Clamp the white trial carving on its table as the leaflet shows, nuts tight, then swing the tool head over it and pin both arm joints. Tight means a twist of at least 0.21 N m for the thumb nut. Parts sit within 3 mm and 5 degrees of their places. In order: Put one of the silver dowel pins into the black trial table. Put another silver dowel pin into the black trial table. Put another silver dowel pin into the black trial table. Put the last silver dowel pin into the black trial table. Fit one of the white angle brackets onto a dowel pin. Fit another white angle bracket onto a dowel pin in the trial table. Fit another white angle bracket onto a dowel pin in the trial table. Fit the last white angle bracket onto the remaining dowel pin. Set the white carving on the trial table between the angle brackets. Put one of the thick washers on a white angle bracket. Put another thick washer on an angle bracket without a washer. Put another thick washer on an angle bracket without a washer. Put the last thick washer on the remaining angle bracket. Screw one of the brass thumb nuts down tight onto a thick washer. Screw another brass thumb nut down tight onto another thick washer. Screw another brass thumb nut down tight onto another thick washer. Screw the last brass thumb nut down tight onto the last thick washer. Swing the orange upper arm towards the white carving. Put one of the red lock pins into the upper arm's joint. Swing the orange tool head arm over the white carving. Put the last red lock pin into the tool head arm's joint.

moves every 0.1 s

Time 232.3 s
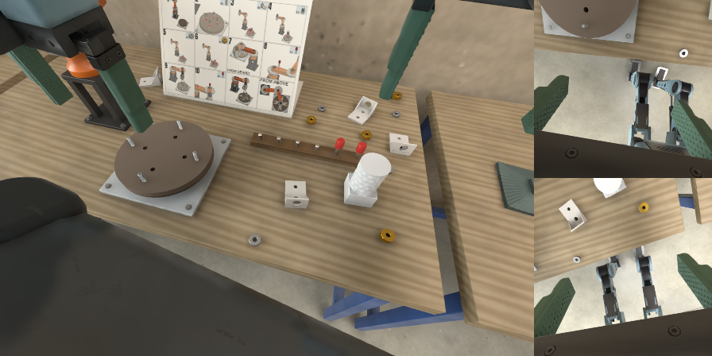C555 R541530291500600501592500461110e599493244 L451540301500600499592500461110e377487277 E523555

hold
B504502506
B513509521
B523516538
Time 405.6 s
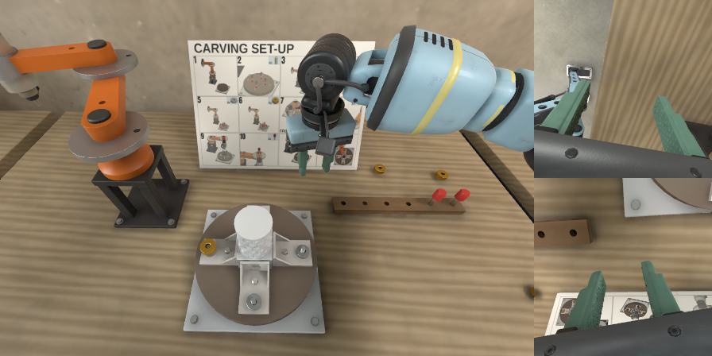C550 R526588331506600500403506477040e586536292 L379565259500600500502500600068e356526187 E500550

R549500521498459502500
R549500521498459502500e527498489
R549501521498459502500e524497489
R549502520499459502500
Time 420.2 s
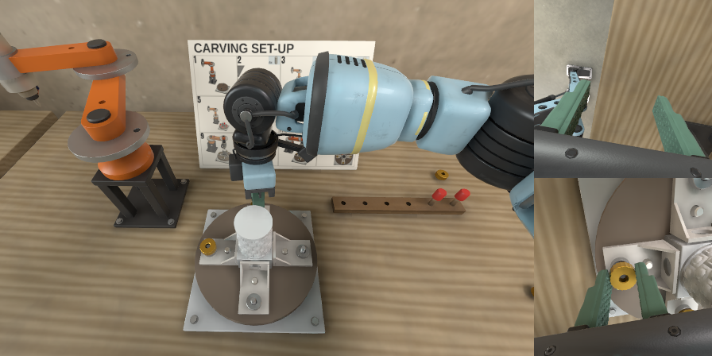C550 R493594311500599487503487401027e568536296 L379564259500600500502500600068e356526187 E500550

R500500501499553492500
R500500501499553492500e498492500
R500501501500553492500
R500501501500553492500
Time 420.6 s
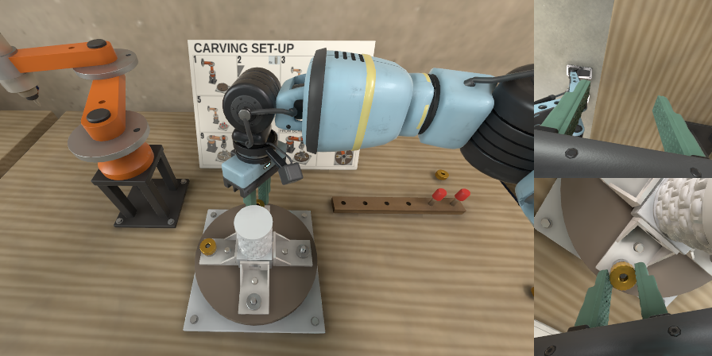C550 R493594311500599486429490430026e567533296 L379564259500600500502500600068e356526187 E500550

R500501501500552492500
R500500501500553492500
R500500501500553493500
R500500501500552493500e500489499
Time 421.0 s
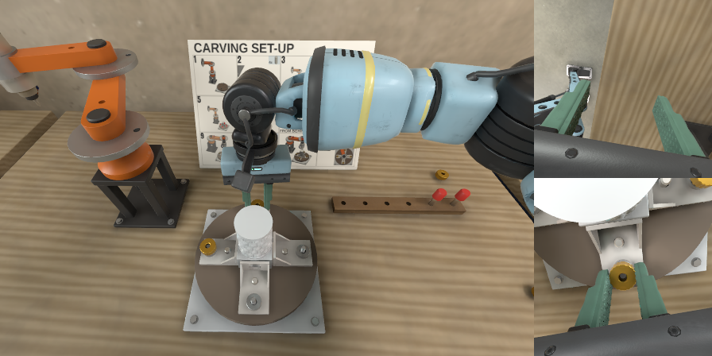C550 R493594311499599486400500503026e567531296 L379564259500600500502500600068e356526187 E500550

R500500500500552491500
R500500500500553491500
R500500500500553491500
R500500500499553491500
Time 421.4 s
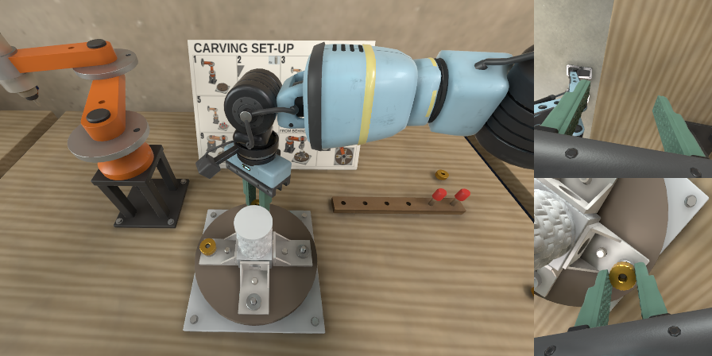C550 R493594311499599487433509573026e566527296 L379564259500600500502500600068e356526187 E500550

R500500500499553492500
R500500501499549493500
R500500501499530495500
R500500501499511498500
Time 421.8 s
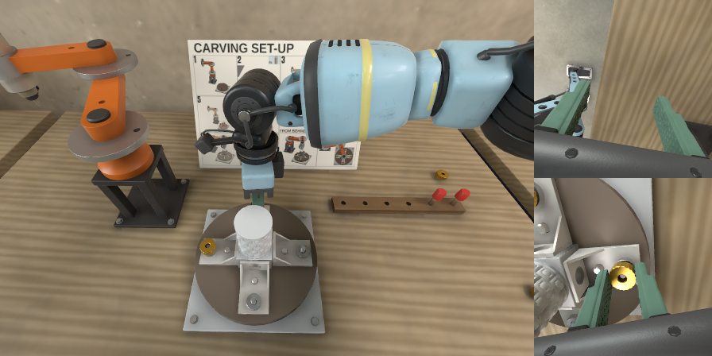C550 R493594311500599487493513599027e565524295 L379564259500600500502500600068e356526187 E500550

hold
R500500501500500500500
hold
R500500501500499500511
hold
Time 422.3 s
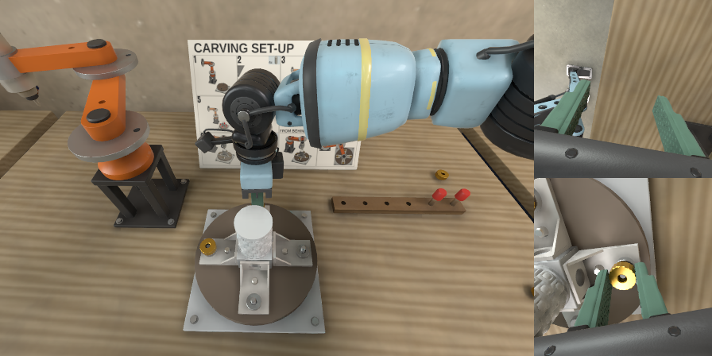C550 R493594311500599487495513599031e565524295 L379564259500600500502500600068e356526187 E500550

hold
hold
R500500499500496501500
R500500499500478503500
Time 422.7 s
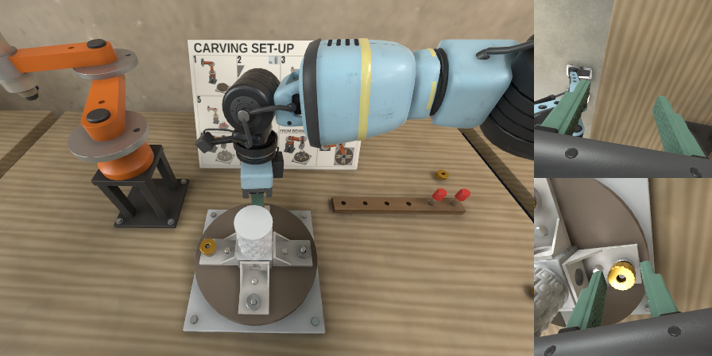C550 R493594311500599487492513599038e565524295 L379564259500600500502500600068e356526187 E500550

R500500500500459506500
R500500501500451507500
R500500500500450507500
R500500500500449507500
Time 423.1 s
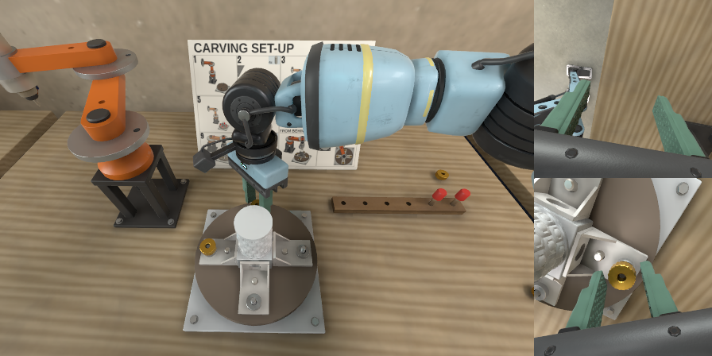C550 R493594311500599486431510571038e566528296 L379564259500600500502500600068e356526187 E500550

R500500500500449508500
R500500500500449508500e502503500
R500500500500449507500
R500500500500449507500
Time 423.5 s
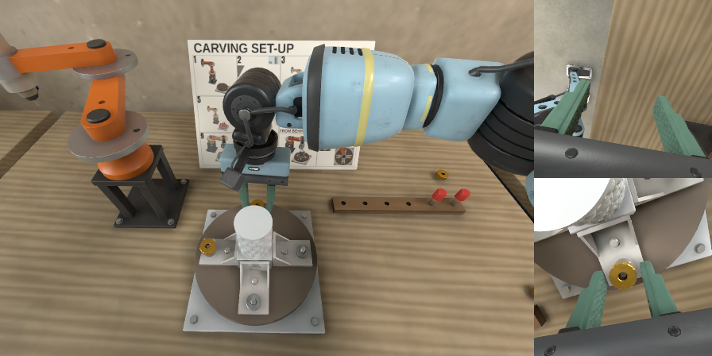C550 R493594311500599486400500501038e566530296 L379564259500600500502500600068e356526187 E500550

R500500500500449508500
R500500500501449508500
R500500500501449507500
R500500500500450507500
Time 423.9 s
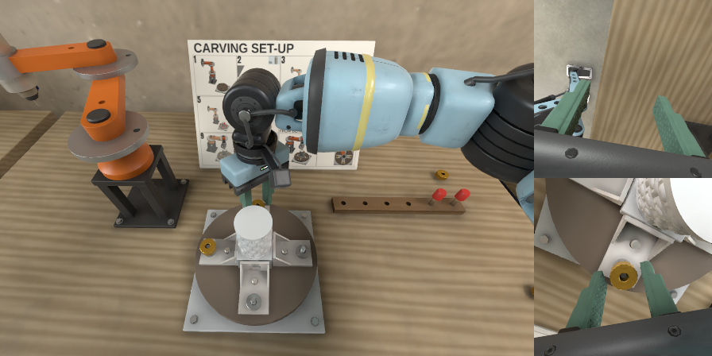C550 R493594311500599487428491431038e567534296 L379564259500600500502500600068e356526187 E500550

R500500500500449507500
R500500500500449508500
R500500500500449508500
R500501500500449507500
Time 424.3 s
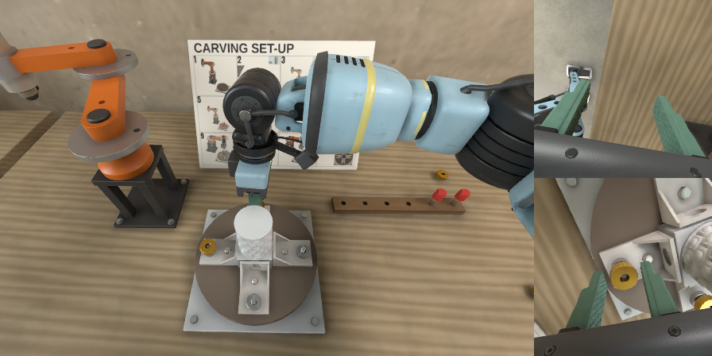C550 R493594311500599486499486401038e567537296 L379564259500600500502500600068e356526187 E500550

R500500500500450507500e500501500
R500500500500449507500
R500500500500449507500
R500500500500449507500
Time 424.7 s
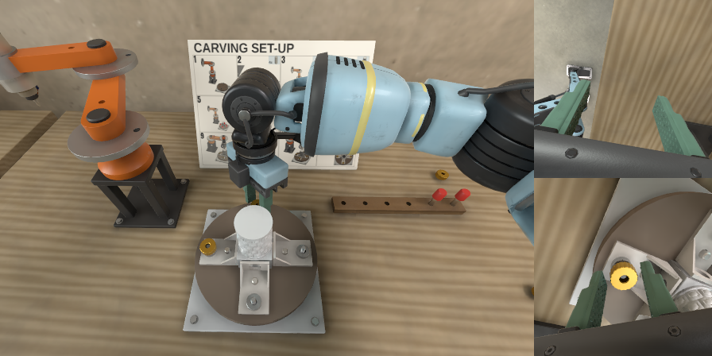C550 R493594311500599486570490429038e567538296 L379564259500600500502500600068e356526187 E500550

R500500500500449508500
R500500500500450508500
R500500500500449507500
R500500500500449507500
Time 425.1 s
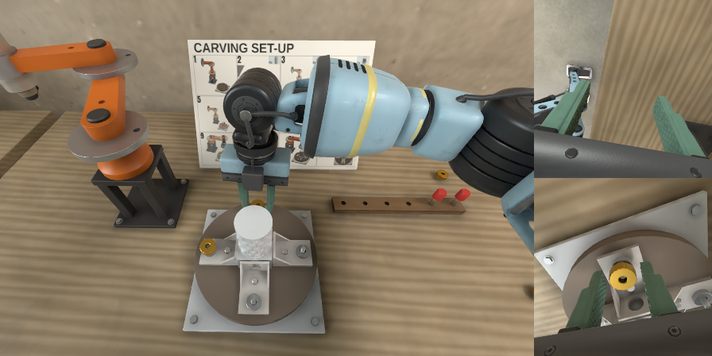C550 R493594311500599487600500498038e567540296 L379564259500600500502500600068e356526187 E500550

R500500500500449507500e500500500
R500500500500449507500
R500500500500453507500
R500501500500471505500
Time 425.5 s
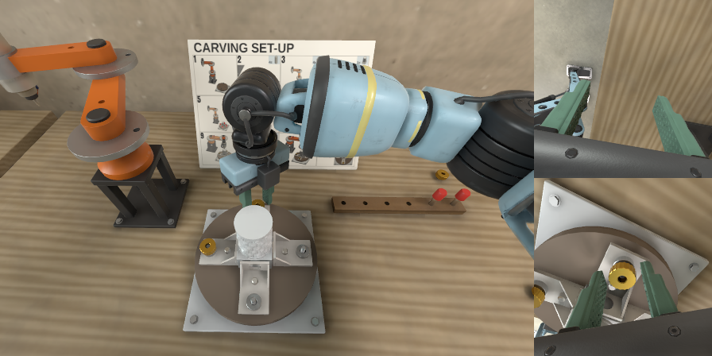C550 R493594311500599486573509567038e567541296 L379564259500600500502500600068e356526187 E500550

R500500500500490502500
hold
R500500500
R500500500500500499463
